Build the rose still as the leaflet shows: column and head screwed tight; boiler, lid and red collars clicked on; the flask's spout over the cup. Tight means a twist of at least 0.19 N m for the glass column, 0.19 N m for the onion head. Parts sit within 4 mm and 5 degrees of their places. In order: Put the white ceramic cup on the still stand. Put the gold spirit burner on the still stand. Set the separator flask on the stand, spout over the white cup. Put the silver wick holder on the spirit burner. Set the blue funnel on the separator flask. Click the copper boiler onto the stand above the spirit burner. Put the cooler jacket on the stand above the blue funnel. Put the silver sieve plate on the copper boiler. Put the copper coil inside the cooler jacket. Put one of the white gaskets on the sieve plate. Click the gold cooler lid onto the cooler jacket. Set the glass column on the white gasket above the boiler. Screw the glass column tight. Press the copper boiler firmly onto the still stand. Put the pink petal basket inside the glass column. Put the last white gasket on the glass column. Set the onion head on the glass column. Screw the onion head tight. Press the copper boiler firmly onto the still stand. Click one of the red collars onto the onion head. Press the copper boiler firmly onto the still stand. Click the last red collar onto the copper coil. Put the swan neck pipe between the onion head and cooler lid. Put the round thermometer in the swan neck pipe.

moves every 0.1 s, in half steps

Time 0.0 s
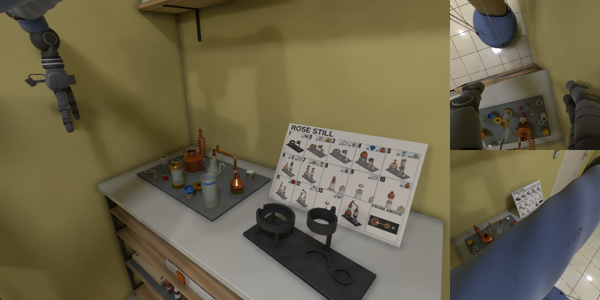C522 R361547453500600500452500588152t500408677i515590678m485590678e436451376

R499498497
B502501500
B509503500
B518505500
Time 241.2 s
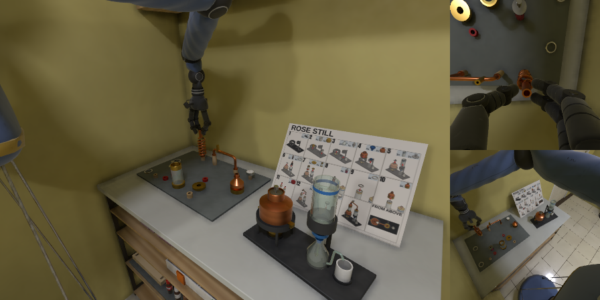C522 R466587532497600503431496573023t500476676i515522678m485522678e493460432

Rt500504500i500495500m500496500
Rt500505500i500495500
Rt500505500i500495500m500496500
Rt500505500i500495500m500496500
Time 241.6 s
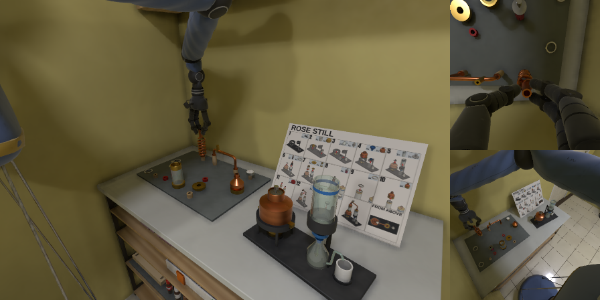C522 R466587532497600503431496573014t500481677i515517678m485519678e493460432

Rt500505500i500495500m500496500
Rt500505500i500495500m500496500
Rt500505500i500495500m500496500
Rt500501500i500499500m500501500
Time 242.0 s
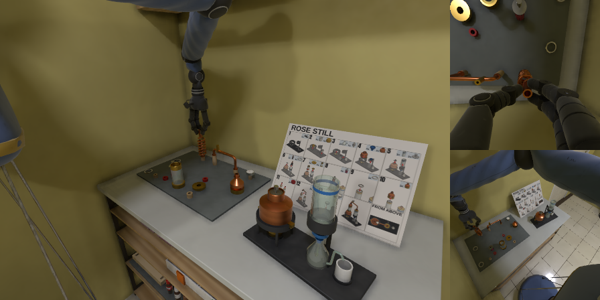C522 R466587532497600503431496573007t500485677i515513679m485516678e493460432

Rt500503498i500498498m500498499
Rt500506497i500495498m500495498
Rt500509496i500493497m500493497
Rt500508497i500494498
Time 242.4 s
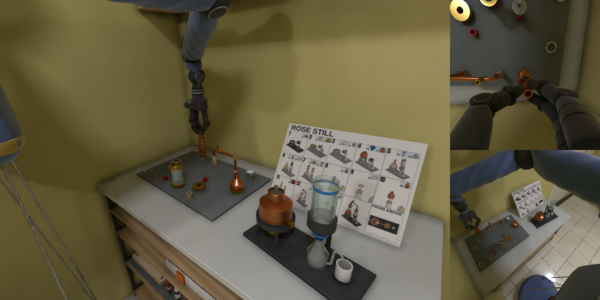C522 R466587532497600503431496573004t500486676i515511677m485515678e493460432

Rm500493498
hold
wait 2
R498492499t500506498i500497499m500494498
R498490499t500505498i500498499m500495498
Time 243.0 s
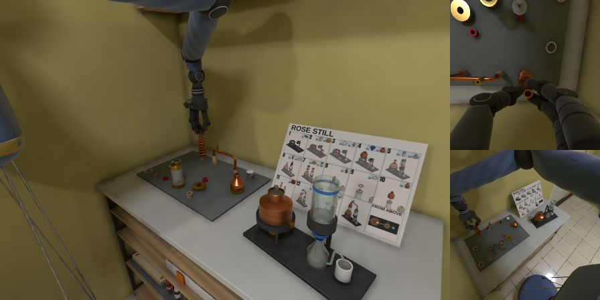C522 R466587532497600503431496573004t500486676i515511677m485515678e493460432

R496486498
R496484498
R496480498
R496478498
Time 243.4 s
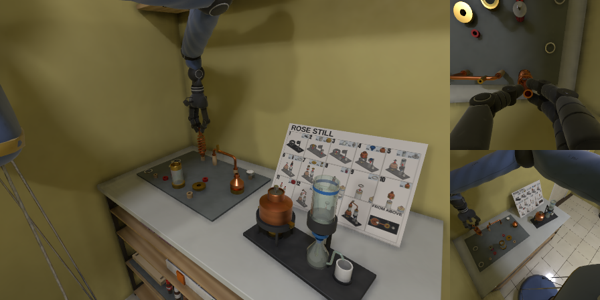C522 R466584532497600503431496573004t500486676i515511677m485515678e494458432

R494478495t500506498i500497499m500493498
R490482488t500507497i500496499m500493497
R485486477t500508497m500492497
R481490466e516492486
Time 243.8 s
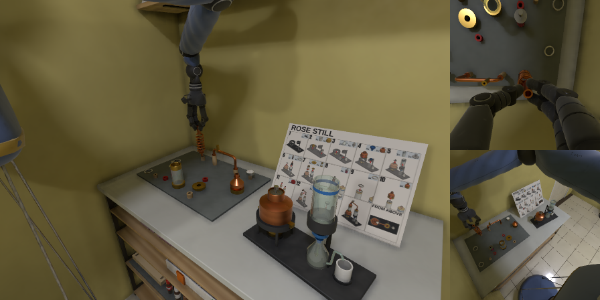C522 R464581529497600503431496573004t500487676i515511678m485515678e496456430

R475492456
R474490449i500496498
R476488441
R483488436
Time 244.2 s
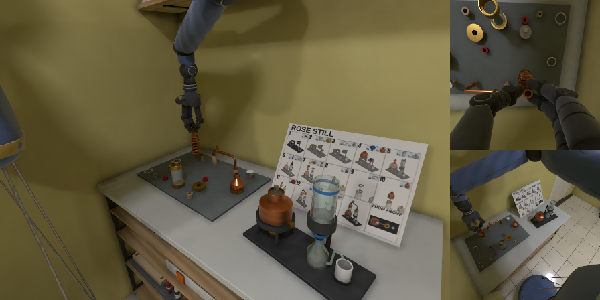C522 R459580517498600504431496573004t500487676i515511677m485515678e502454424

R489484432
R499480430499502502500e538484454
R510478425499504502500
R522476419499504502500
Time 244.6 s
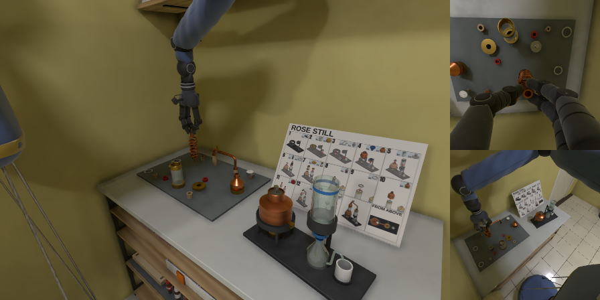C522 R461576502497600504433495574004t500487676i515511677m485515678e511451413

R530474417497506501500
R535472419497506501500
R535472421499506502500e543482427
R535470421
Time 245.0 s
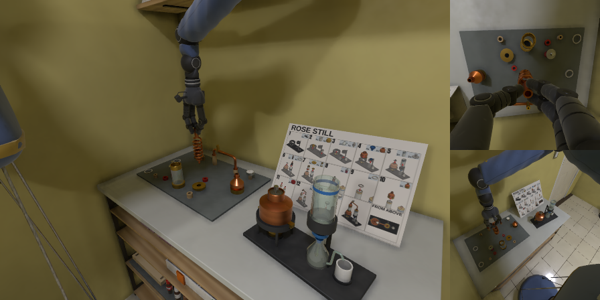C522 R468570484497600505436495577004t500487676i515511677m485515678e521447397

R535470421499504502500
R537470420497504501500
R539472421
R538470423498502499500e532482418
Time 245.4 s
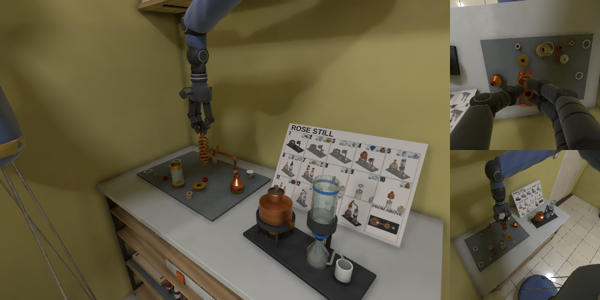C522 R477565467497600504437495578004t500487676i515511677m485515678e529444379

R540472424e529480414
R540472424e526484412
R541474422e523490409
R542470425e521488408
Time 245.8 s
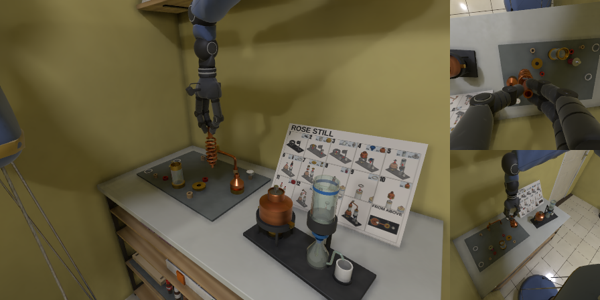C522 R486559451497600505438494578004t500487676i515511677m485515678e535440360

R542472425e517490408
R539474426e514492409
R539476426e510496407
R538476427e508494408
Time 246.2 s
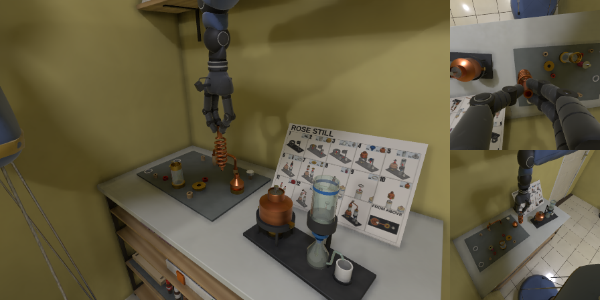C522 R495555435497600505438494578004t500487676i515511677m485515678e538437339

R538482427e505500409
R539482430e501484413
R539488430i500497500m500492497e495474420
R537488434e493484419
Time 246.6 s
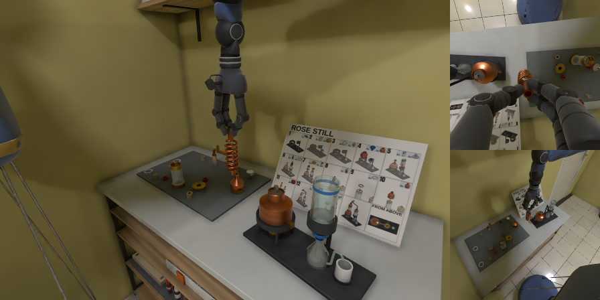C522 R504552419497600504438495578004t500487676i515511678m485515678e538434321

R535490433e493504414
R535492433e493514414
R535490433e492514418
R534490432e487514418
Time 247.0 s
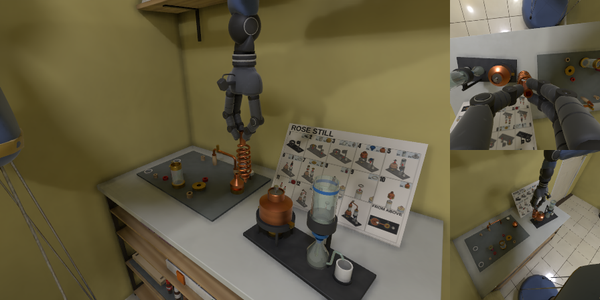C522 R513551405497600504438495578004t500487676i515511678m485515678e536435303

R533490434e485516417
R533490434e483520418
R535488433e481518417
R535492433e479522420
